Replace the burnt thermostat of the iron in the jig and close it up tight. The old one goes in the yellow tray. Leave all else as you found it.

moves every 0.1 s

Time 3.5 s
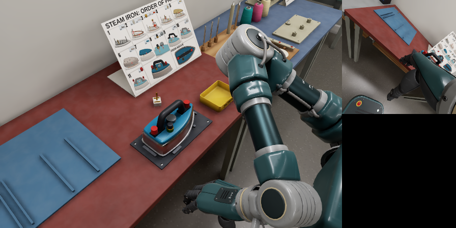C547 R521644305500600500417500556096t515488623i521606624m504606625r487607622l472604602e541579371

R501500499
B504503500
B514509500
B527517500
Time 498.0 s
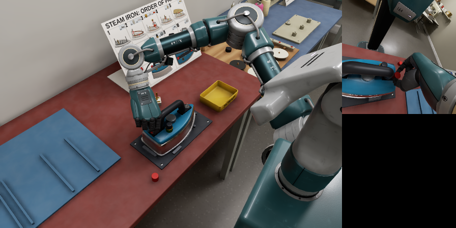C547 R486650378500600500540500408007t515530624i516560625m506544565r491540558l479540552e550587416

R500499499500483500500m500501498r499501499
R500500499500482500500
R501500499500482500500t500508498r499501499l500501499e487498493
R500500499501483500500
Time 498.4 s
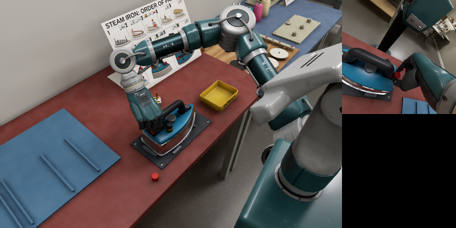C547 R486650378500600499563500422008t516530624i516560625m506545563r490541557l479541551e544587413

R500500499501483500500
R500500499500483500500r500502499
R500500499500483500500
R500500499500483500500
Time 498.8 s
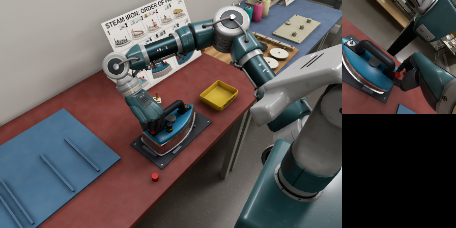C547 R486650378500600500581500441008t515530624i516560625m506545563r490543556l478542551e540587411

R500500499501483500500
R500500499501482500500
R500500499500482500500
R500500499500483500500
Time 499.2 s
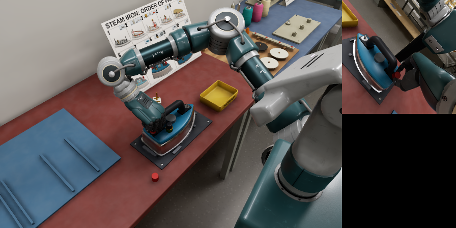C547 R486650378500600500593500464007t515530624i516561625m506545563r490543556l478542551e536588409

R500500499501483500500
R500500499501488500500
R500500499500495500500
hold
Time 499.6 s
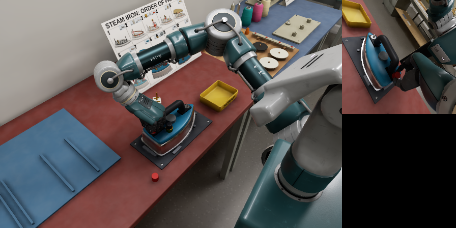C547 R487650378500600500598500481007t515530624i516561625m506545563r490543556l478542551e534588408

hold
Rt501505499i501493498
Rt500501500i500498500
Rt500499500i500501500
Rt500499500i500501500
Rt500498500i500502500
R500500498t500497500i500502500
Rt500498500i500502500
hold
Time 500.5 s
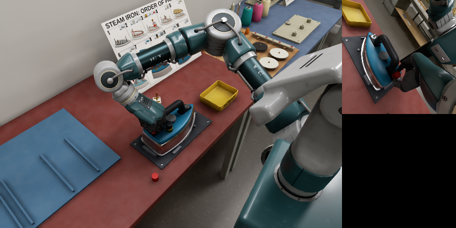C547 R486651378500600500598500480013t515527624i516565626m506545563r490543556l478542551e534588408

Ri499503500m500499505r500498504l500499504
Rm500500506l500499503
Rt500499501m500499504r500498507l501498505
Rm500498504r500500504l500500503
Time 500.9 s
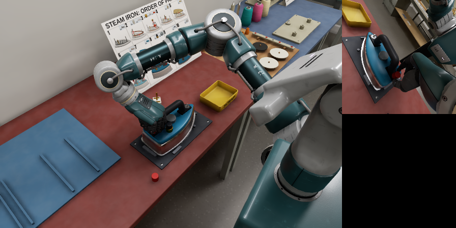C547 R486650378500600500598500480015t515526624i515568626m506544568r490541562l479540555e534588408

R500499499500502500500t500499500m500499504r500500504l500500503
R500499499500509500500m500499504l500500502
R500500499501515500500r500500502
R501500499501517500500m500501502r500500502l500500501e506498503
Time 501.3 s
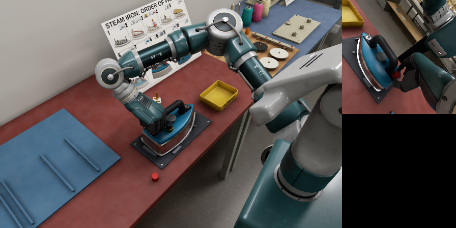C547 R486651378500600500594500466014t515526624i515568626m507542573r490541565l478540558e535588409

R501500499500517500500l500500501
R501499499500517500500r500499501
R500500499500517500500m500501501l501499501
R500499498500518500500
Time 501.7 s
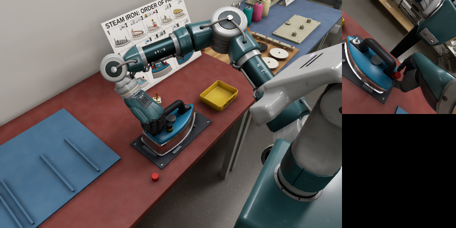C547 R486651379500600500582500443015t515526624i515568626m507544574r490540566l479539559e538587411

R500499499500518500500
R501499499500517501500
R501500499500517501500
R500499498500517500500
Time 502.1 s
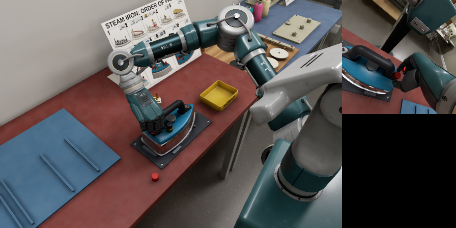C547 R486650379500600500564500423015t515526624i515568626m507544574r490540566l479539559e543588413

R500499498500517500500
R500499498500517500500e512497504
R501499499500517500500
R501499498500517500500
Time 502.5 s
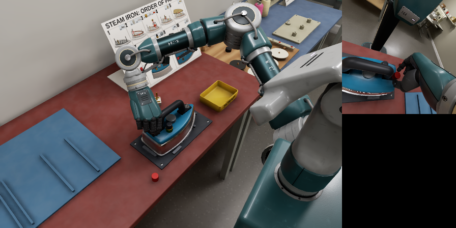C547 R486650378500600500542500409015t515526624i515568626m507544574r490540566l479539559e548587415

R501500498500515500500
R500500499500508501500
hold
R500499499500500500500
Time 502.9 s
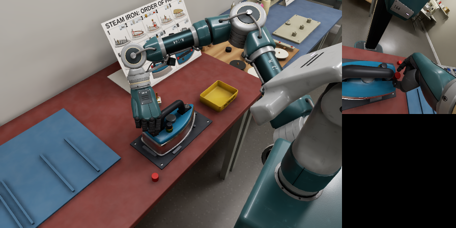C547 R486650378500600500532500405015t515526624i515568626m507544574r490540566l479539559e552587416

hold
Rt500503500i500495500
Rt500504500i500494500
R500500498t500504500i500494500
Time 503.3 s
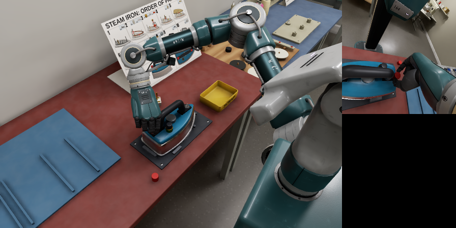C547 R486650378500600500532500405010t515528624i515563626m507544574r490540566l479539559e552587416

Rt500504500i501494500
Rt500499500i501494500
Rt500501500i500497499
Rt501506498i501493497m500500499r500500499l500500499
Rt501512497i501490496m500500497r500500497l500500497
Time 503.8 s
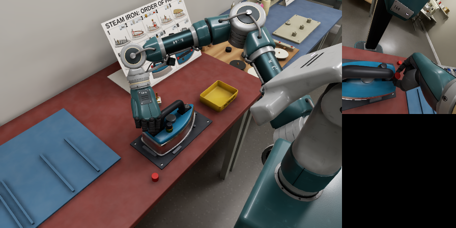C547 R486650378500600500532500405008t515529624i516560625m507544574r490540566l479539559e552587416

Rt501512497i502489496l501500497
Rm500500497r500500497
Rm500500497r500500497l501501498
Rt501511497m500500497l500500498
R501499499500498500500m500500497r500500497l500500498
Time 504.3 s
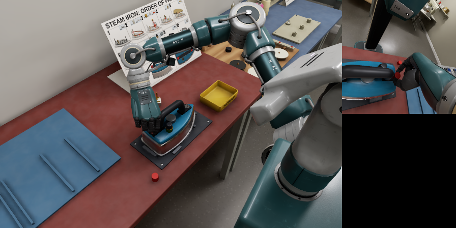C547 R486650378500600500532500405007t515530624i516559625m507544569r490540561l479539555e552587416

R501499499500492500500m500500497l500500498
R500499499500486500500m500500497r500501497l500501498
R500499499500483500500
R500499499501482500500m500500497r500501498l500501499
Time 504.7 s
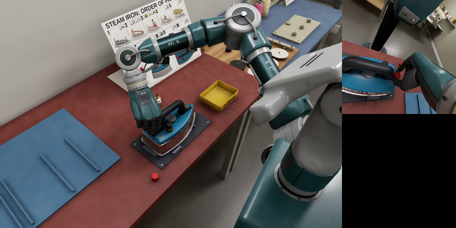C547 R486650378500600500549500413007t515530624i516560625m507544566r490541558l479540552e548587415

R501499499501482500500
R500499499500483500500
R500499499500483500500i502488496m500501499r500501499l500501499
R500499499500483500500
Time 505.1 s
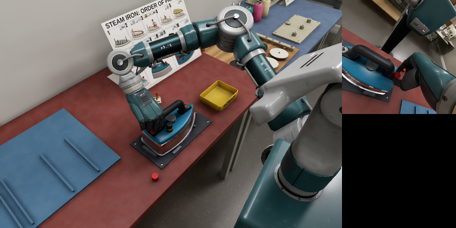C547 R486650378500600500570500428007t516531624i516560625m507545563r490541557l479541552e542588413

R500499499501483500500e488497493
R500499499501483500500r499501499
R500499499501482500500
R500499499500482500500
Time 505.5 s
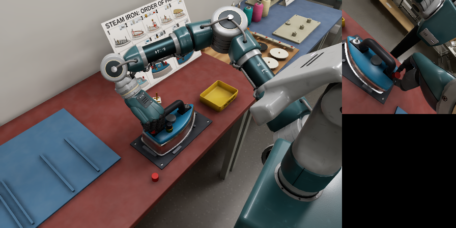C547 R486650378500600500586500449007t516531624i516560625m507545563r490542556l478542551e538587410

R500499499500483500500
R500500499500483500500
R500500498500483500500
R500499498501485500500
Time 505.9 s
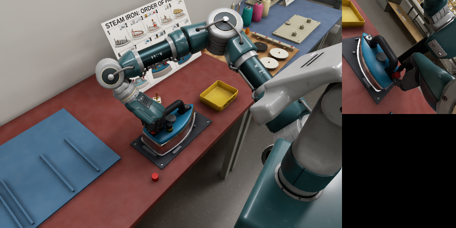C547 R487650378500600499596500473007t516531624i516560625m507545563r490542556l478542551e535587409

R500499498501491500500
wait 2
Rt499506499i501492498
Rt500502500i500498500
Rt500499500i500501500
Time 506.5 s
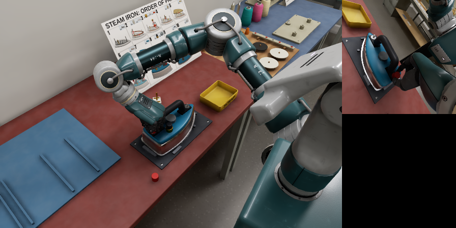C547 R486650378500600500598500481009t516529624i516562626m507545563r490542556l478542551e534587408

R500500499t500499500i500501500
Rt500498499i500501499
Rt500497500i500502500
Rt500497500i500503500
Rt500499500i500503500
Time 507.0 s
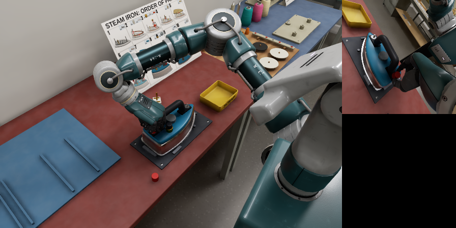C547 R486650378500600500598500481013t516527624i516565626m507545563r490542556l478542551e534587408

Ri500504500m500498503r500500503l500499503
Rt499500500m500499506r500499504
Rm499500506r501497504l501498506
Rt499499501i499500500m499500506r500499505
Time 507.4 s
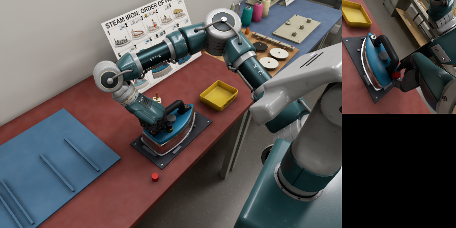C547 R486650378500600500598500481015t515526624i516568626m506544569r490540561l479540556e534587408

R500500498500502500500m500500502r500500504l500500503
R500500498500509500500m500500502r500501503l500500502
R501500499500515500500m500500502r500500502l500500502
R501499499500517500500m500499503r500500502
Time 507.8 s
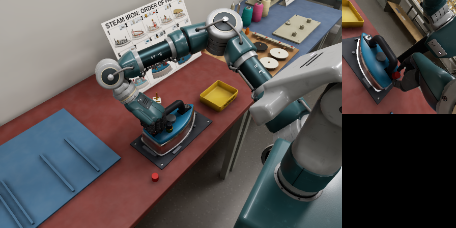C547 R486650378500600500594500466015t515526625i515568626m506544572r490541565l479539559e535588409

R500499499500517501500m500500502e508498504
R500499499500517501500m500500502
R500499498500518500500
R500500498500518500500
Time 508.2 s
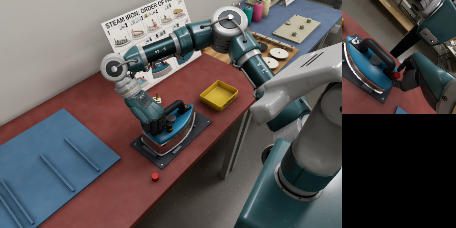C547 R486650378500600500582500442015t515526625i515568626m506543574r490541566l479539559e539587411

R500500499500517500500
R501500499500517500500
R501500499500517500500
R500500499500517500500
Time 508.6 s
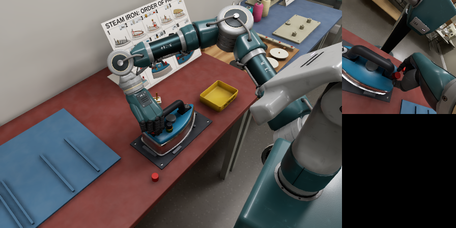C547 R486650378500600500564500423015t515526625i515568626m506543574r490541566l479539559e543588413

R500499499500517500500
R500499498500517500500
R500499498500517501500e514497504
R500500499500517501500
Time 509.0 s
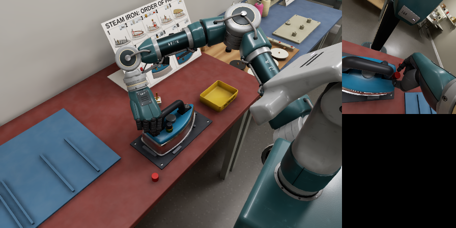C547 R486650378500600501542501409015t515526625i515568626m506543574r490541566l479539559e548587415

R501499499500515500500
R501499499500509500500
hold
hold
Rt500506500i501494500
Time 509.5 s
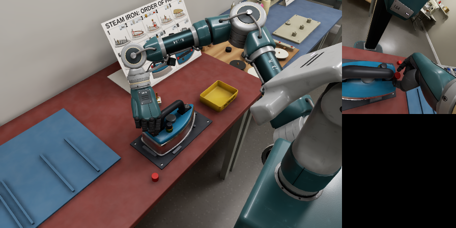C547 R486650378500600500532500405015t515526625i515568626m506543574r490541566l479539559e552587416

Rt500507500i501493500
Rt500506500i501493500
Rt500501499i500493499
R500500498t500505499i500496499
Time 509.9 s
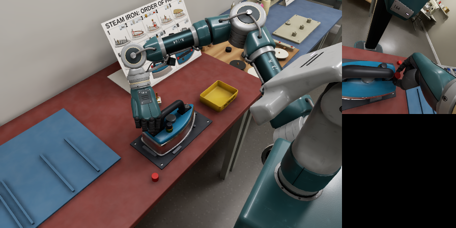C547 R486650378500600500532500405009t515529625i515561626m506543574r490541566l479539559e552587416

Rt501510497i501493497m500500498r500500499l500500499
Rt501515496i502490496m500500497r500500497l501500497
Rt501515495i502489496m500500497
Rt501514496m500500497r500500497l501500497
Rm500500497r500500497
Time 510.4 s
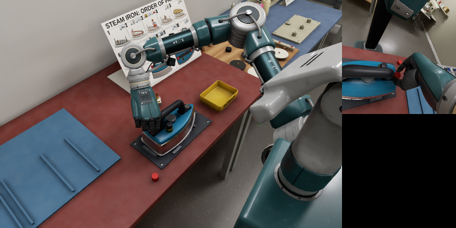C547 R486650378500600500532500405006t515531624i516561625m507544571r490541562l479540556e552587416

Rt501513497i501489497m500500497l500500498
Rt501509498i500493498m500500497r500500497l500500498
R500499498500498500500t501507499i500495499m500500497l500501498
R500500499500491500500r500501498
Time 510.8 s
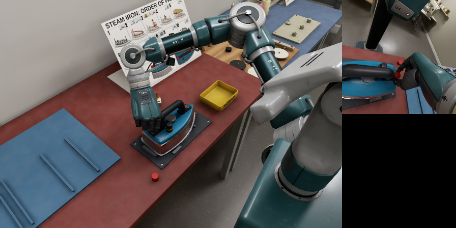C547 R486650378500600500535500406007t515530625i515561626m507544567r490541559l479540553e552587416

R500500499500485500500t501508498
R500500498500483500500t501509498i501493498r500501500
R500500498500483500500t500509497i501492497m500501499
R501499498500483500500t499510497i502490497r500501499l500501499
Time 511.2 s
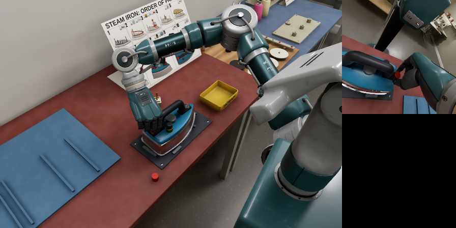C547 R486650378500600500557500418007t517531625i515561625m507544566r490542559l479541553e546588415

R501499499501483500500t498511497m500501498
R501499499501483500500t498509498i501492498m500500498r499501498l500501499
R500500498500482500500t498507498i500494498m500500499r499500500
R500500498500482500500t499506498i501494498m500499501r500500501l500499501
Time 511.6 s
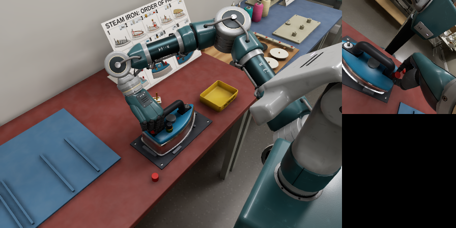C547 R486650378499600500577500436007t516531625i515561625m507545564r490542557l478542552e541588412

R500499498500483500500t499508498i501493498e489497493
R500499498501483500500t499509498i502491498
R501499498501483500500t499510497r500500499l500500499
R501500498500483500500t499511497i502489497m500501499l500501499
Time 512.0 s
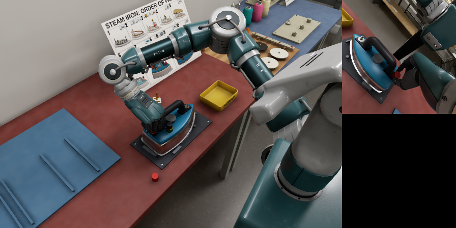C547 R486650378499600500591501458007t516531625i516561626m507544565r490542558l478541552e537587410

R500500499500483500500t498512496i501488496m500501498r500501498l500501499
R500499499501483500500t498513496l500501499
R500500498501485500500t499511497
R500500498500491500500t499512497
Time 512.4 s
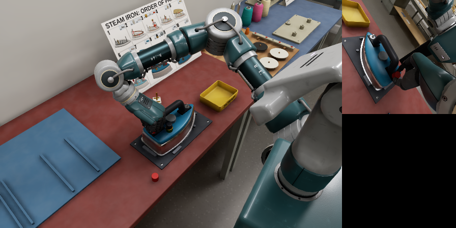C547 R486650378500600500598500479006t516532624i515561626m507545563r490543556l478542551e534587408

Ri502487496
hold
Rt498509497i502490497m500500499
Rt499506498i501494498
Rt500501500i500498500m500500501
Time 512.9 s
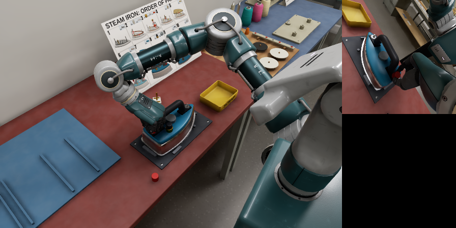C547 R486650378500600500598500480007t516531625i516561626m507545563r490543556l478542551e534587408

Rt500499500i500501500m500500501
Rt500499500i500501500
Rt500498500i500501500
Rt500498500i500502500
Rt499495500i499506500m500500502r500499502l500499501
Ri499505499m500498504r500498504l501498505
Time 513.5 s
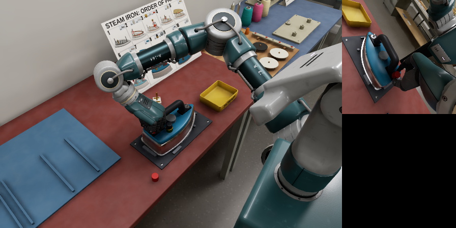C547 R486650378499600500598500480015t516526625i515567626m507545565r490542558l478541552e534587408

R501499499t500498500i500502500m500499503r500499503l500499503
Rm500498505r500497504l501498503
Rt499501500m500498504r500498504l501498503
Rm499499504
